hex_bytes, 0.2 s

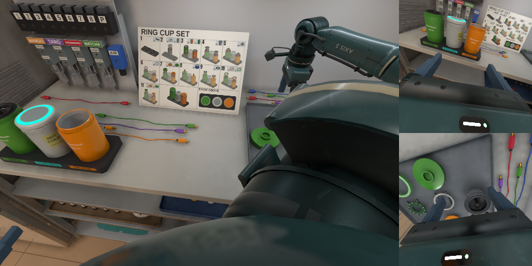R 291 365 526, -1 100 0, 15 0 99, 98. L -386 355 96, 0 18 98, 100 0 0, 105. Base. Head -48 46. Camera 483, 0 72 70, 100 0 0

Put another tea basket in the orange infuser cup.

6558B48328008008001B38008008008008008000B6800800800800800
